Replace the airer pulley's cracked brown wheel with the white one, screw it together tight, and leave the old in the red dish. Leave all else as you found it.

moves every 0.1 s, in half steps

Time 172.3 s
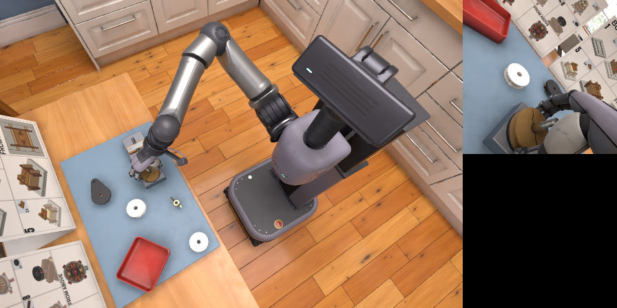C568 R444694310500600500415500448049t513507605i520569605m505568605r492534554e494638391

R502448498r500500498e506494501
R504426498i499490499r500500498e510490501
R503414488r500500498e509480489
R501408470e507468471
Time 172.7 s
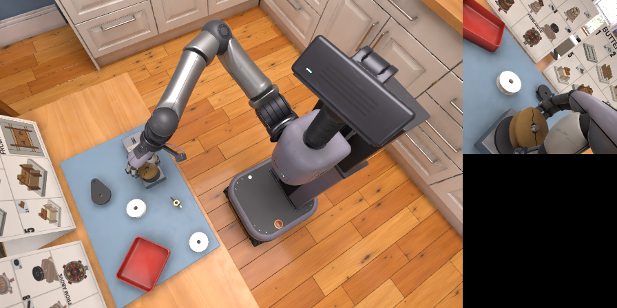C568 R445684310500600500415500448049t513507605i520569605m505568605r492534551e496636391

R499426442r500500498
R499460405
R500494381500502500500
R503512365r500501498
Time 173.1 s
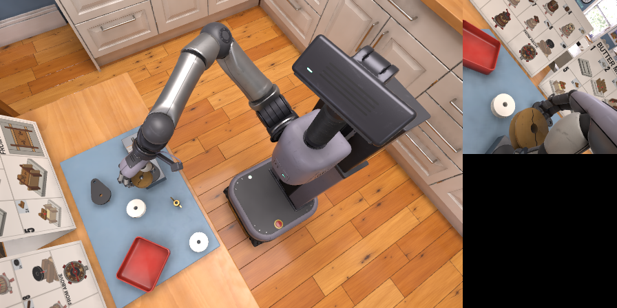C568 R444676300500600501415500448049t512507605i520569605m505568605r492534549e495629378

R508516360e481484371
R514516357e485496371
R514516357e489506368
R512516358t502518498r500501499e495514366
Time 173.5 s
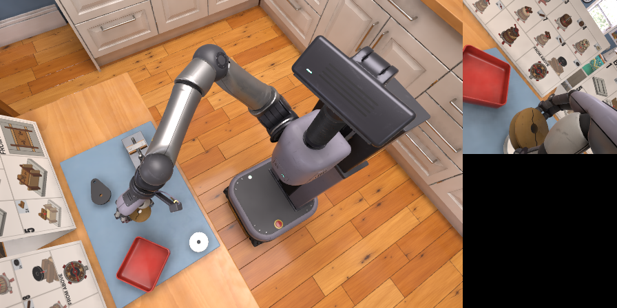C568 R445679274500600501414501449049t512507605i520569605m505568605r492535548e492627357

R510518362e499524367
R507522368498502500500e502534373
R507530386e504540391
R508536411
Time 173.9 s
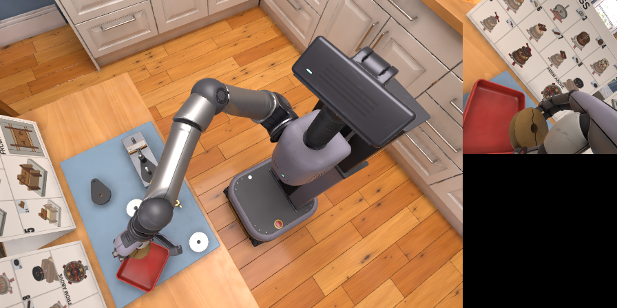C568 R446682255501600501414501449049t513507605i520569605m505568605r492535547e492632335

R507542441
R504542467
R502534486
hold
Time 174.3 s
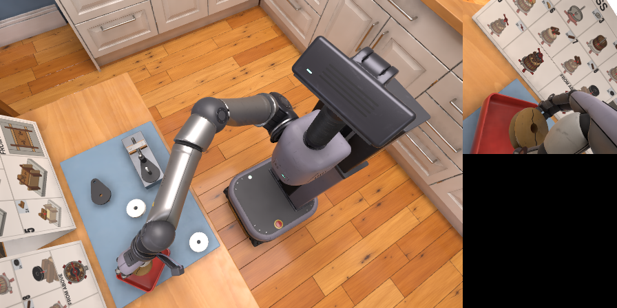C568 R447689244501600500414501449049t513507605i520569605m505568605r492535547e492637327

hold
R502500500
hold
hold
R501512508
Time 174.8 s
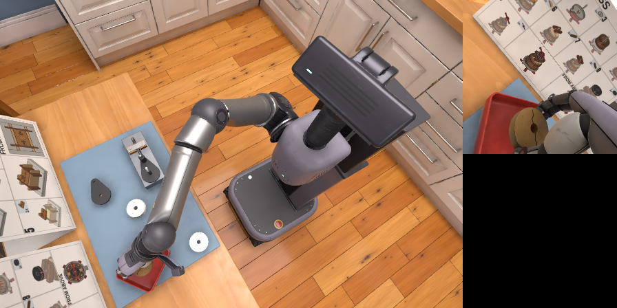C568 R447690244500600500414500449049t513507605i520569605m505568605r492535547e492637327

R500528514
R496544517t500518498r500501500
R495550513
R497546506
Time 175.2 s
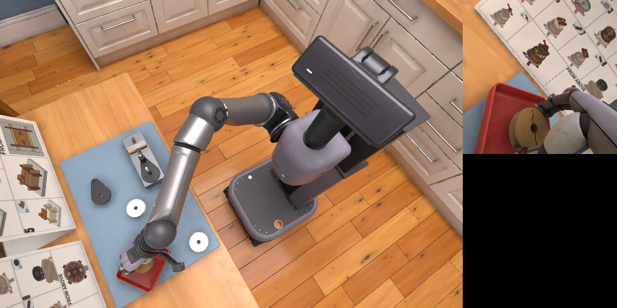C568 R447695246500600500414500449049t513507605i520569605m505568605r492536547e491637328

R500538502t500514499i500493500m500494499
R502524500t500505500i500498500m500498500e494510499
R502512502t500499500i500501500m500501500e494508501
R502504502t500498500i499502500m500502500e496504500
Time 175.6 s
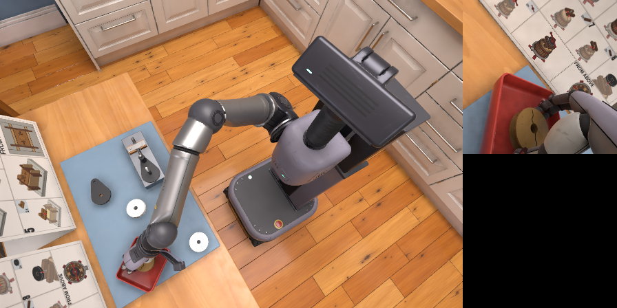C568 R446702246500600500414500449051t512506605i520570605m505569605r492536547e490639328

Rt500497500i500503500m500503500e498500500
Rt500496500i500504500m500504500
Rt500495500i500506500m500507500r500498504
Rt500498500r500497505
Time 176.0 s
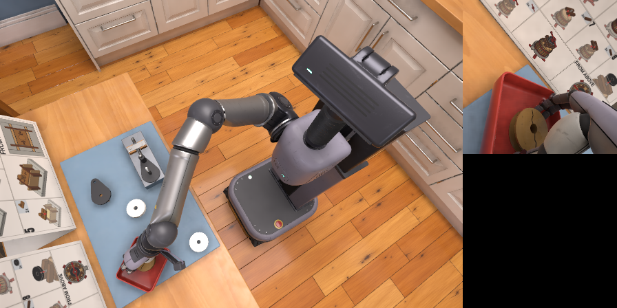C568 R446702247500600500414500449059t512502605i520574605m505573605r492536547e490639328

Rr500498506
Rr500499505
hold
Rr500500502
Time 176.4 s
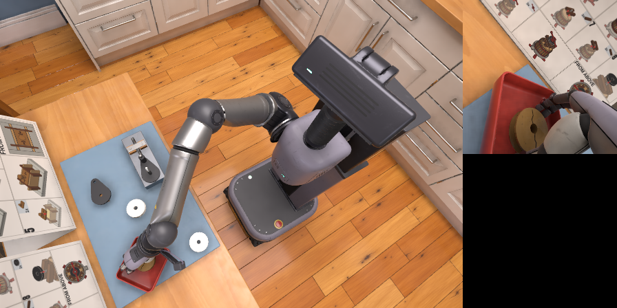C568 R446702247500600500414500449063t512501605i520577605m505577605r492533554e490639328

R502498502
hold
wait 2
R502484500
R504466500
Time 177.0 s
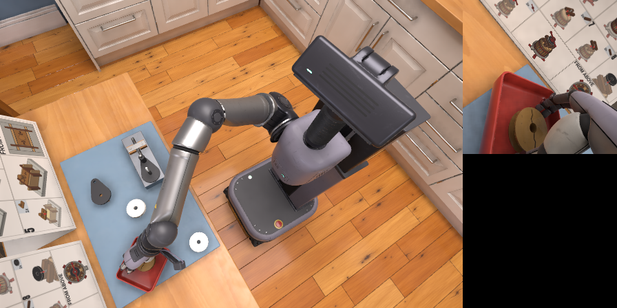C568 R446701247500600500414500449063t512501605i520577605m505577605r492534555e490639329

R506444501
R512430503t500496500i500505500m500505500
R533422508
R556422516e526454529
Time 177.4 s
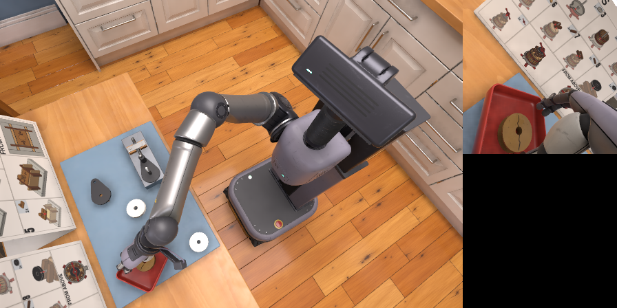C568 R449690248500600500414500449071t512498605i520581606m505581605r492534555e492635330

R585438524e533446539
R604460532e537444544
R615482537e541444544
R615496539e543450539
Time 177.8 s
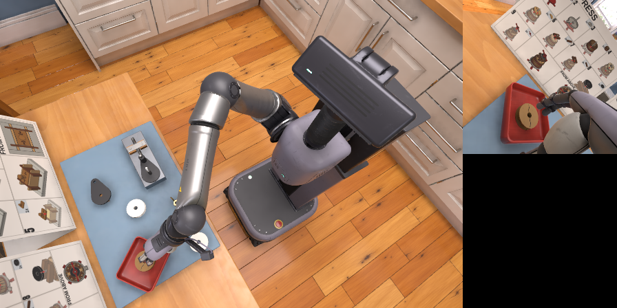C568 R463684252500600500414500449072t512497605i520582605m505582605r492534555e498625337

R611508534e540458532
R602518529e539466520
R583532523e529476509
R560542517e522486499
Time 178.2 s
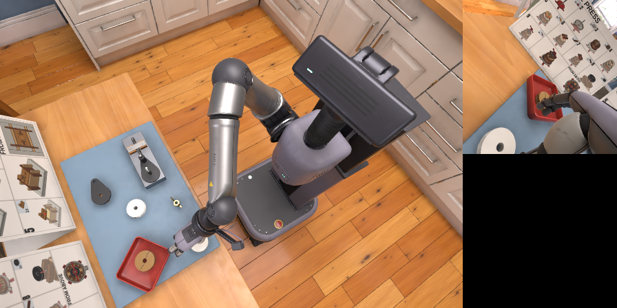C568 R482687258500600500414500449072t512497605i520582605m505582605r492534555e505619342

R535544510e511496493
R515540504e503502490
R506526501
hold
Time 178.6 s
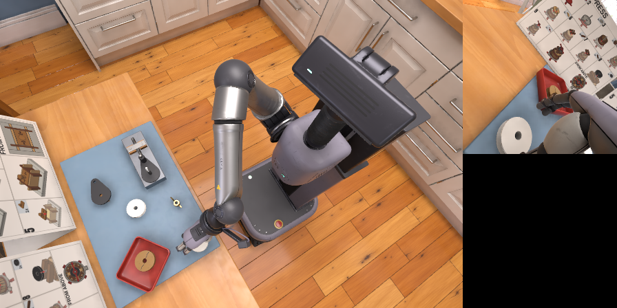C568 R485693259500600500414500449072t512497605i520582605m505582605r492534555e506619340

hold
R500500500
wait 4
R500500498
hold
hold
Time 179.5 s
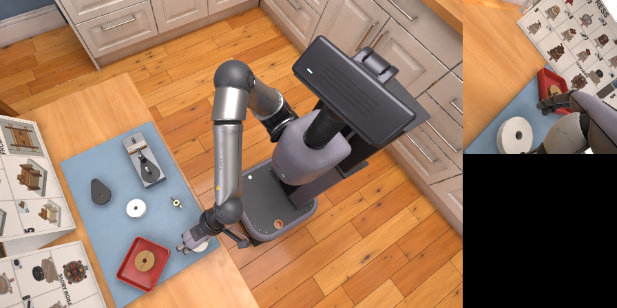C568 R484694259500600500414500449072t512497605i520582605m505582605r492534555e506619340

hold
hold
R502510500
R500524502
R500538504
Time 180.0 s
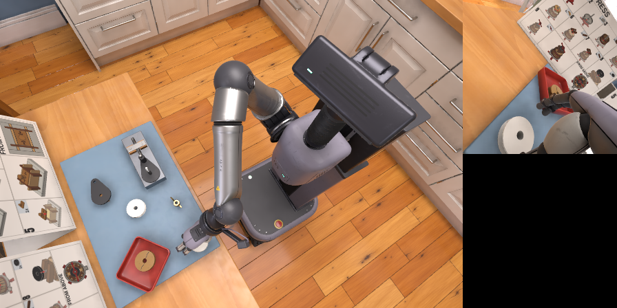C568 R484695259500600500414500449072t512497605i520582605m505582605r492534555e506619339

R499542506
R500538504
R500530504t500504500i500496500m500496500
R502520502m500495500
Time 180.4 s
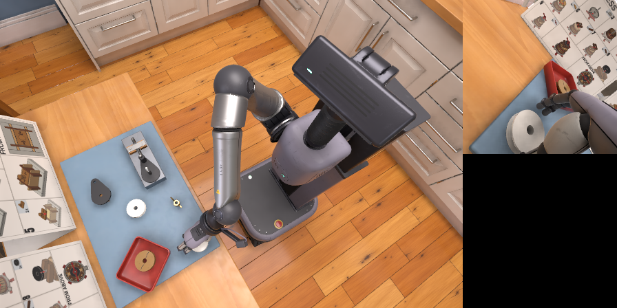C568 R484701259500600500414500449072t512497605i520582605m505582605r492534555e506620337

R500512502t500504500i500496500m500495500
Rt500504500i500496500m500495500
Rt500504500i500496500m500495500
Rt500504500i500496500m500495500
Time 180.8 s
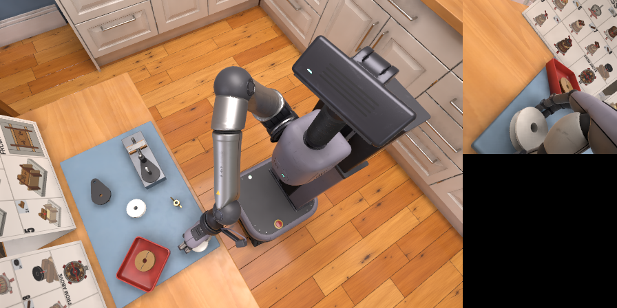C568 R484703260500600500414500449059t513503605i520575605m505574605r492534555e506620337

Rt500504500i500496500m500495500
Rt500504500i500496500m500495500
Rt500504500i500496500m500495500
Rt500499500i500496500m501500500
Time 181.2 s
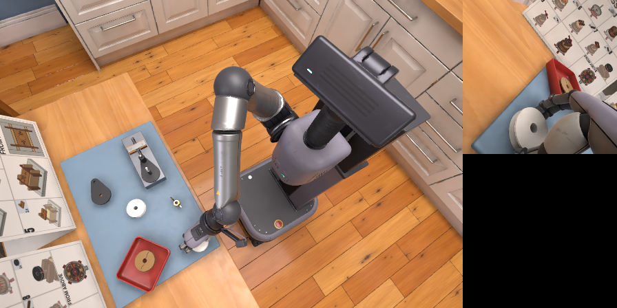C568 R484703260500600500414500449051t513506605i520571605m505570605r492534555e506620337

Rt500501500i500500499m500499500
Rt500508500i500498500m500497499
Rt501516499i499495500m500493499r500500498
R502490498t501519498i499492500m500491498
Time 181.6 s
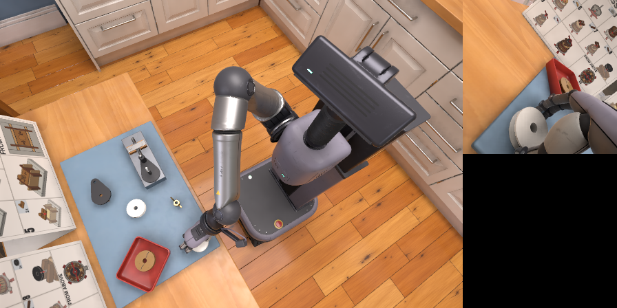C568 R484703260500600500414500449049t513508605i520570605m505569605r492534554e506620337

R500474498t501517498r500500497e495498511
R498452498t501518498i499490499m500490498e496496521
R494434505r500500498e498492532
R491418513r500500498e499490544
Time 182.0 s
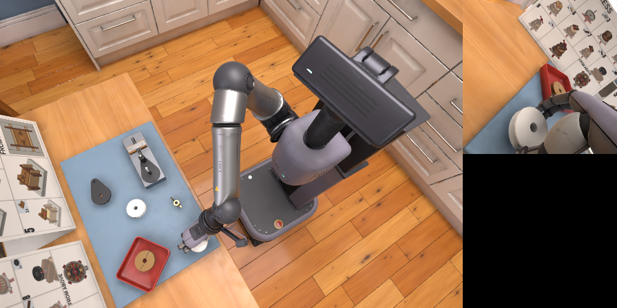C568 R483696260500600500414500449048t513508605i520570605m505569605r492534551e506619339

R483404524r500500498e498488555
R470402540e494490569
R454412560r500501498e489496582
R441434579e482504593
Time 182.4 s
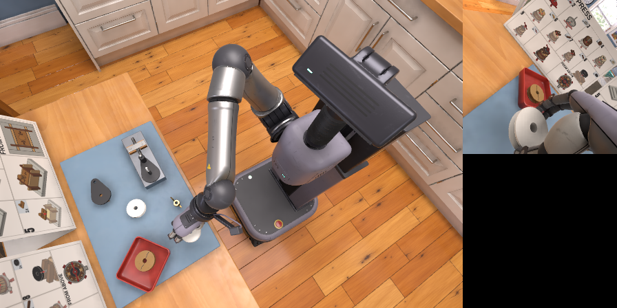C568 R478680267500600500414500449048t513508605i520570605m505569605r492534549e505617350

R430460595e479514599
R425484603r500501499e475524601
R421498604e477530599
R421504604e479536595
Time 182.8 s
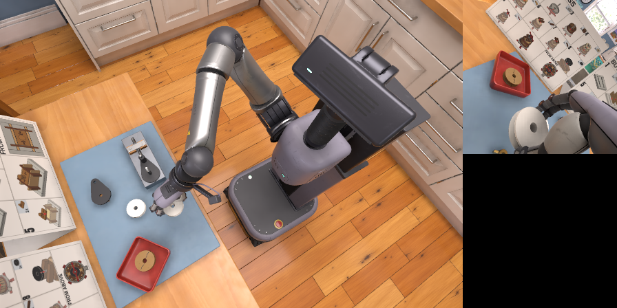C568 R465677284500600500414500449048t513508605i520570605m505569605r492535548e501621367

R419508602502498502500r500501499e482542591
R423508597e486544584
R430508589e488544572
R438506578
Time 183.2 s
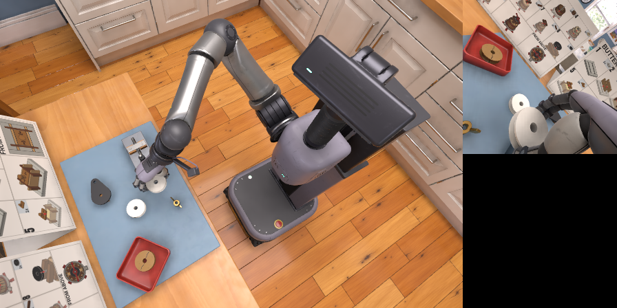C568 R452679300500600500414500448048t513508605i520570605m505569605r492536547e498628382

R447504566
R458502553
R467500542500500500500
R479500527
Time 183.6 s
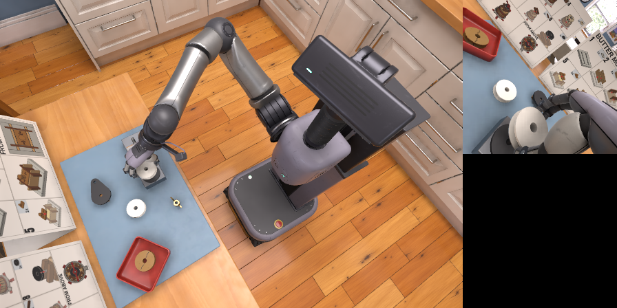C568 R445679309500600500414500448048t513508605i520570605m505569605r492536547e498633389

hold
hold
hold
hold
R502498500
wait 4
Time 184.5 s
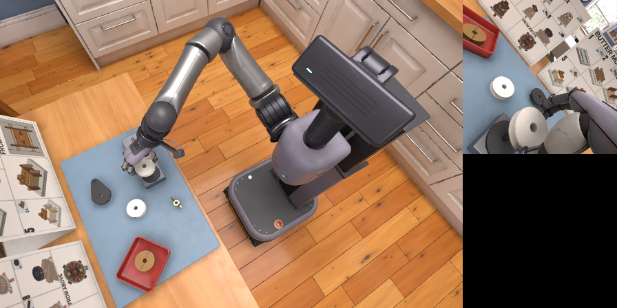C568 R444680310500600500414500448048t513508605i520570605m505569605r492536547e498634390

R502500502e494510505
R502502504e491516509
R502504504e489520511
R502504504e491516509
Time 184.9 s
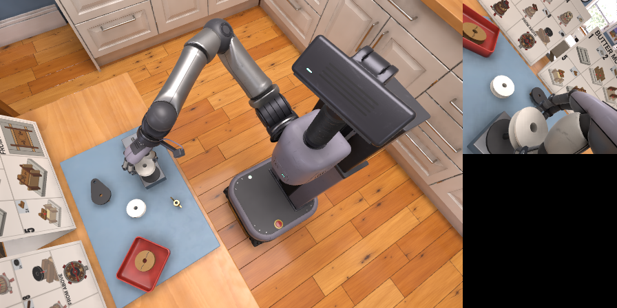C568 R444680311500600500414500448048t513508605i520570605m505569605r492536547e497636391

R502504502e494512505
R502504500
R502506498
R502508498
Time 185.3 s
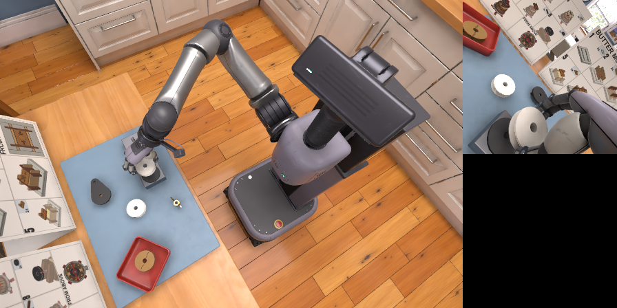C568 R444681311500600500414500448048t513508605i520570605m505569605r492536547e496637392

R502512500
R502512500
R504514500
R504514500
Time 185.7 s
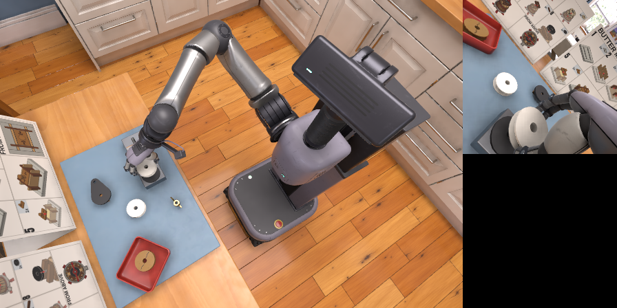C568 R444684311500600500414500448048t513508605i520570605m505569605r492536547e496638392

R504514500
R502514500
R502514500
R502514500
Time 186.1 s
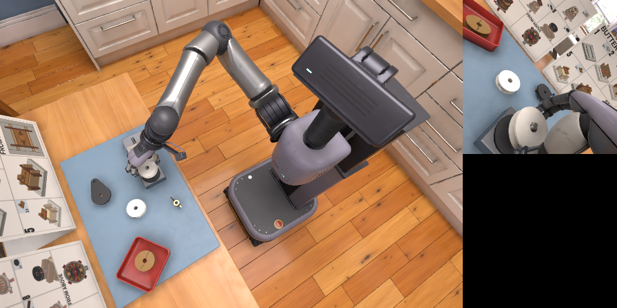C568 R445686311500600500414500448048t513508605i520570605m505569605r492536547e495638392

R502514500
R502516500
R502520500
R500494500500500500500
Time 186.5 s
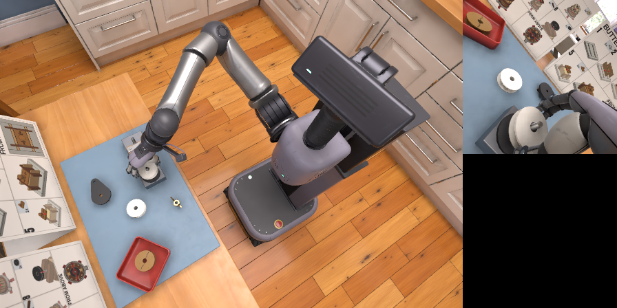C568 R444689311500600500414500448048t513509605i520570605m505569605r492536547e495639392

R502486500t499517497
hold
hold
R502496500
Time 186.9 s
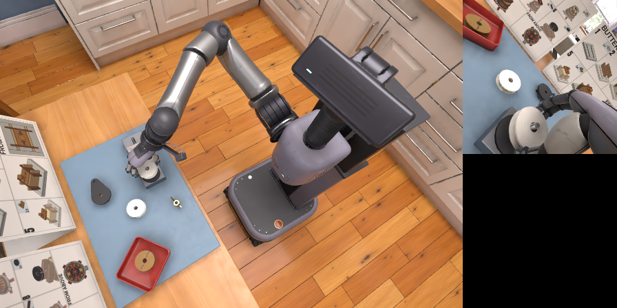C568 R444687311500600500414500448048t512509604i520570605m505569605r492536547e495638392

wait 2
R504498500502500500500
hold
R506504499
R504508502
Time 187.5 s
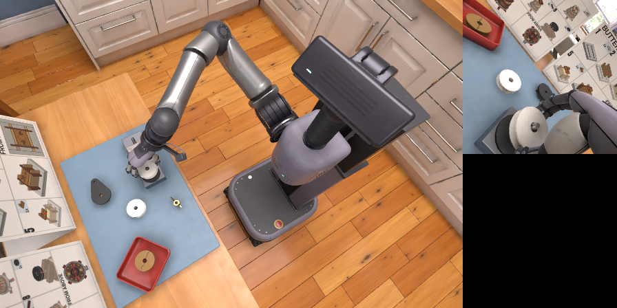C568 R445687311500600500414500448048t512509604i520570605m505569605r492536547e495638392

R504514502
R504516502
R504516500
R504516500
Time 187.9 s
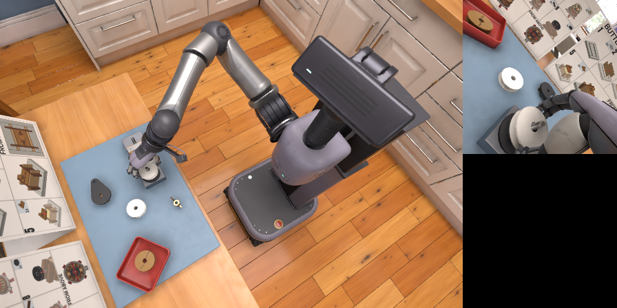C568 R445689311500600500414500448048t512509604i520570605m505569605r492536547e495638392

R504516500
R504514500t501517498
R502514500
R502514500t501513499i499493500m500492499
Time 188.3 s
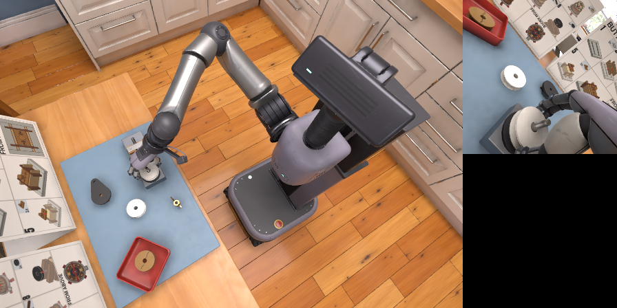C568 R445692311500600500414500448048t512509604i520570605m505569605r492536547e495639392

R502512500t500504500i500497500m500497500
R502508502t500499500i500501500m500501500
Rt500498500i500502500m500502500
Rt500497500i500503500m500503500
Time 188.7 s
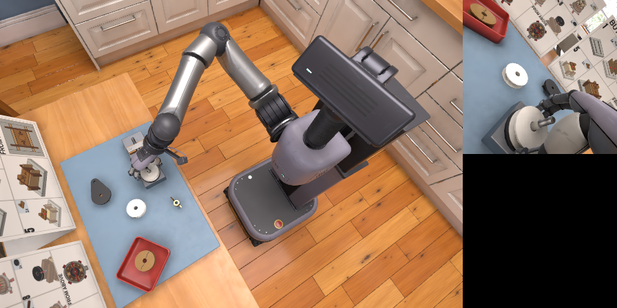C568 R445693311500600500414500448052t512507604i520573605m505571605r492536547e494639392

Rt500496500i500504500m500504500
Rt500490500i500510500m500510500r500499504
Ri500507500m500508500
Rt501494500r500499504
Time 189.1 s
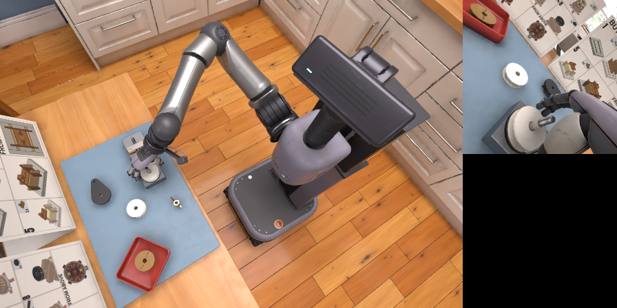C568 R445693311500600501414500448069t512499604i520581605m505580606r492535550e495639392

Rt501499500r500499504
R502488498r500499504
R502470498
R502446496
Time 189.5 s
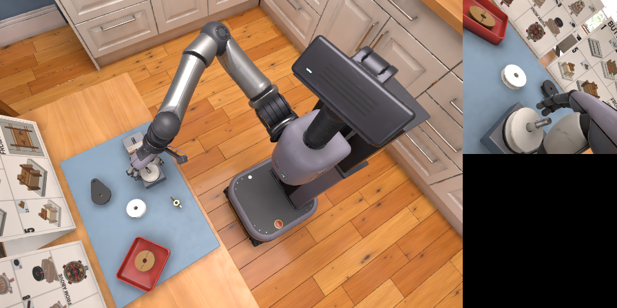C568 R445691311500600500414500448071t513498604i520581605m505581605r492534555e495639392

R502428496t500499500m500501500r500500501
R496418482e506478481
R488414463e497472460
R476438430
